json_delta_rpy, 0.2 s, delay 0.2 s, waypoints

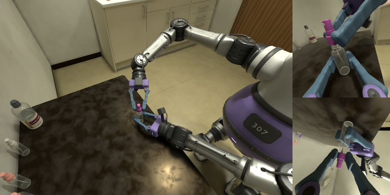R 536 -327 100, 43 75 -50, -87 50 0, 21. L 542 -323 38, 42 -90 -14, -91 -43 0, 24. Camera 702 32 578, -34 -60 -73, -86 51 -1

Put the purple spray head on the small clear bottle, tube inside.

{"right": {"position": {"x": -1.4, "y": -0.4, "z": -4.0}, "grip": 0.00}, "left": {"position": {"x": 0.7, "y": -0.2, "z": 0.4}, "rotation": {"roll": 0.0, "pitch": 0.0, "yaw": 0.1}, "grip": 0.00}}
